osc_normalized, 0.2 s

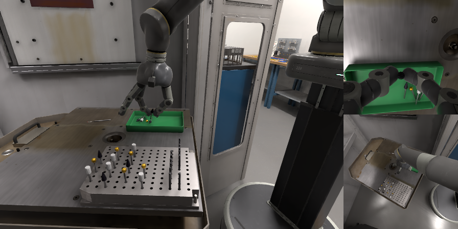R 637 -202 110, 7 -13 -99, 88 -45 12, 4, tips 0 -15 175, 30 99 175, 0 12 177, -30 102 174. Base. Camera 806 362 359, -36 -84 -41, -92 40 0

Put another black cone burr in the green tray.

[-0.096, -0.232, -0.079, -0.215, 0.035, -0.025, 1.00, 0.000, 0.000, 0.000, 0.000, 0.000, 0.000, 0.000, 0.000, 0.000, 0.000, 0.000, 0.000, 0.000, 0.000, 0.000]
